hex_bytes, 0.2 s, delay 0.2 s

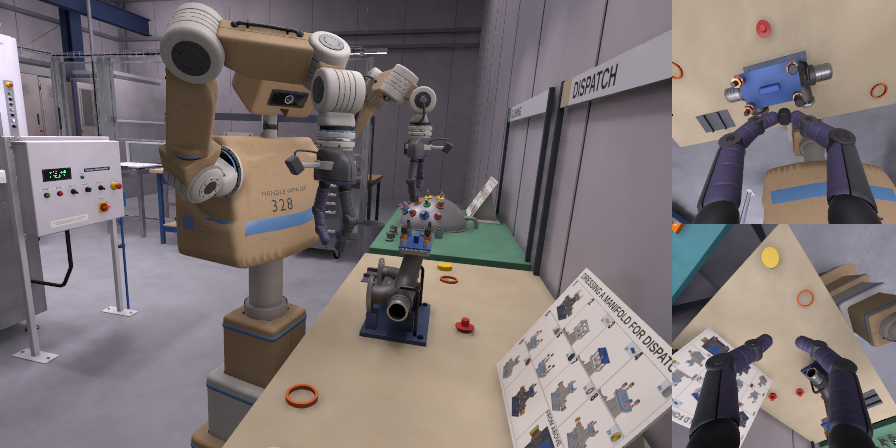R 0 171 653, 0 100 0, -55 0 84, 26, tips 0 -22 146, 0 21 147. L 212 147 1049, 0 100 0, -45 0 -89, 11, tips 0 14 146, 0 -13 146. Base. Camera 523, 1 22 98, 100 -4 0

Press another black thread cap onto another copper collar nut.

7FA8017FF800800800C9F8008008008008008008027FA801800800800FFF8008008008008008008098008DF
